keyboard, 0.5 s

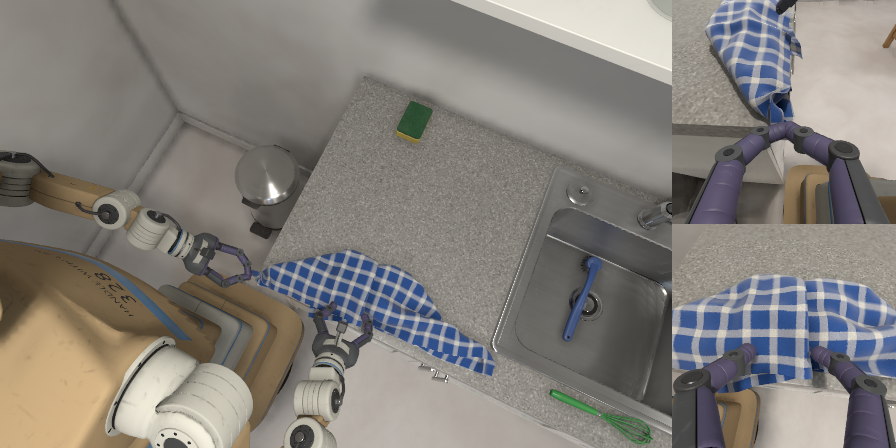R 39 987 98, 26 67 70, 94 0 -35, 55, tips 0 -36 146, 0 36 147. L -192 1019 190, 77 58 -28, -35 1 -94, 0, tips 0 5 144, 0 -2 143. Camera 1956, 1 96 29, 100 -1 0

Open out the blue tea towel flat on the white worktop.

R> a1 f31 w14 z2 thumb 0 -1 0 index 0 1 0
